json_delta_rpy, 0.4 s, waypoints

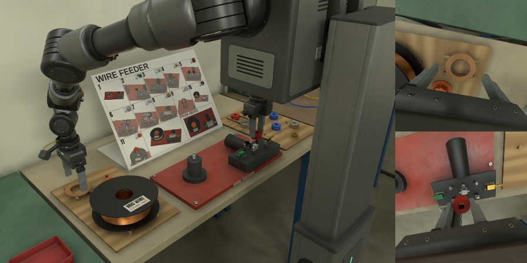R 287 -181 134, 0 0 -100, 5 -100 0, 39. L 573 373 57, 0 0 -100, 100 -3 0, 102. Base. Camera -414 755 731, 65 -61 -46, -69 -73 -1

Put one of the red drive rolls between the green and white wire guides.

{"right": {"position": {"x": -10.4, "y": 24.2, "z": -19.5}, "rotation": {"roll": 0.0, "pitch": 0.1, "yaw": -1.9}, "grip": 0.26}, "left": {"position": {"x": 0.0, "y": -0.4, "z": 0.6}}}
